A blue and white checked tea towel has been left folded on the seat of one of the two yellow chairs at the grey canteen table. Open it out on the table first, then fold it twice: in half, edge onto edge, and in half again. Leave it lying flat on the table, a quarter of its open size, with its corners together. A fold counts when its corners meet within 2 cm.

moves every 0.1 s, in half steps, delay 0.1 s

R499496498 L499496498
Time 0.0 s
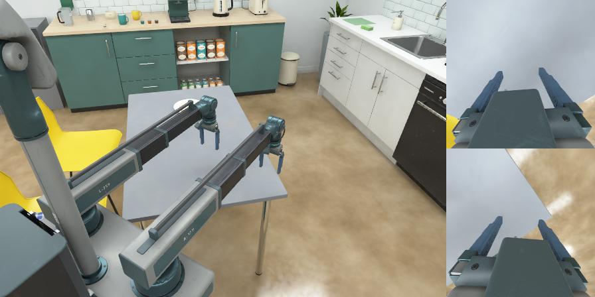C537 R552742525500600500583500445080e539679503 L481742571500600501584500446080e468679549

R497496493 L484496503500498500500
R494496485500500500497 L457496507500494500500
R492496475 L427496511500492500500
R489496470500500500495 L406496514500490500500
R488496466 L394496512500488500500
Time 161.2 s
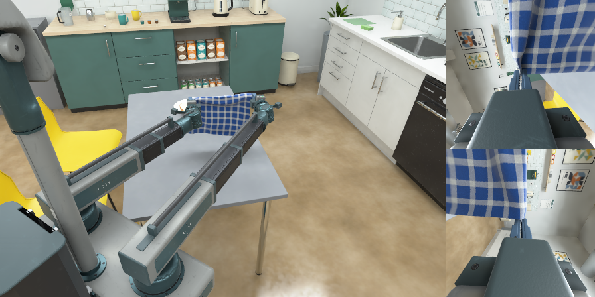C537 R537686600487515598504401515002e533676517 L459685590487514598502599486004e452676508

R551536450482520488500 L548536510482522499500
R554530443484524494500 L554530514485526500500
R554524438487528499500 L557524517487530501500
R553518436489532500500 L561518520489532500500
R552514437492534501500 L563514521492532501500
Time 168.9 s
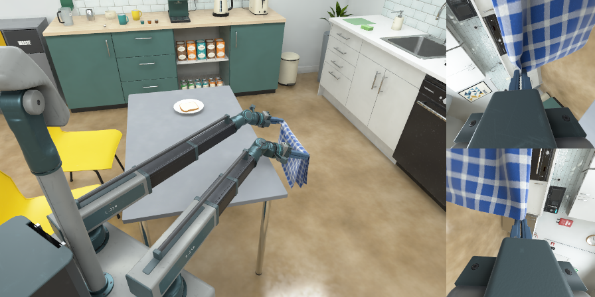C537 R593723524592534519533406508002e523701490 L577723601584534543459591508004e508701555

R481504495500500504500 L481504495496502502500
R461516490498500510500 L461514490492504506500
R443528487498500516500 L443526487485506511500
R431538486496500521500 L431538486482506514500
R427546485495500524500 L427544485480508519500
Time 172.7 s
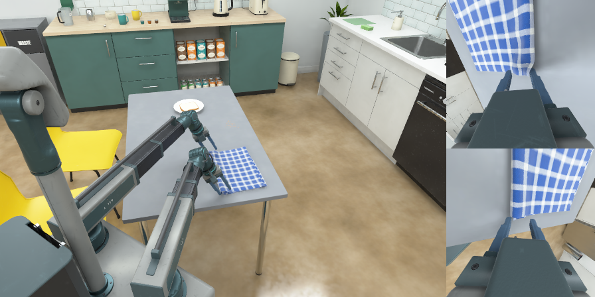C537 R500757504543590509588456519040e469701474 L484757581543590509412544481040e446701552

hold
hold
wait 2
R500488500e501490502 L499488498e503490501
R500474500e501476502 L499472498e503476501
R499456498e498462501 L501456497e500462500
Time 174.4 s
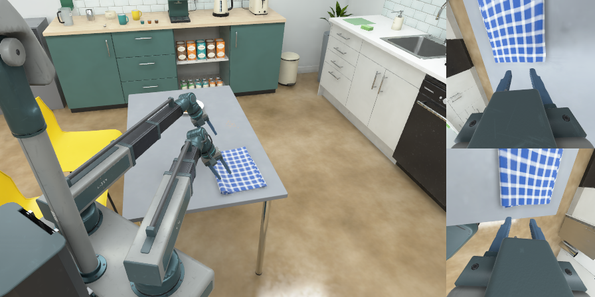C537 R500733504543590509587456520040e469677474 L484733581544590509412545481040e446677552

hold
hold
hold
hold
hold
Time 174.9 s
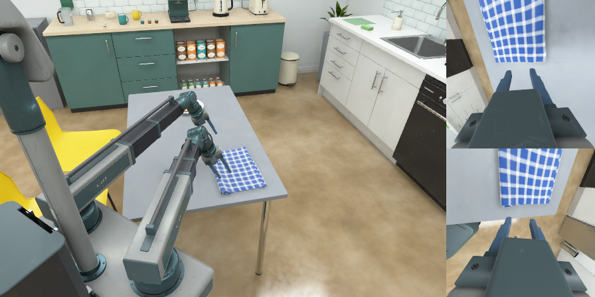C537 R500732504543590509588456520040e469676474 L484732581543590509412544481040e447676552

hold
hold
hold
hold
hold
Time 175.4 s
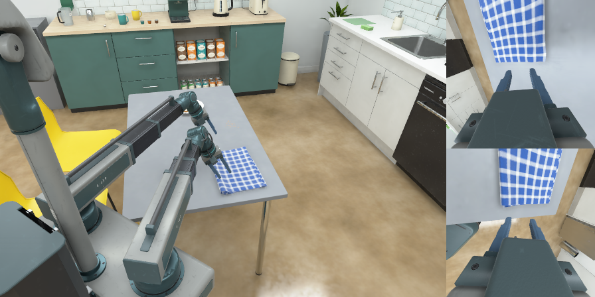C537 R500732504543590509588456520040e469676474 L484732581543590509412544481040e447676552

done
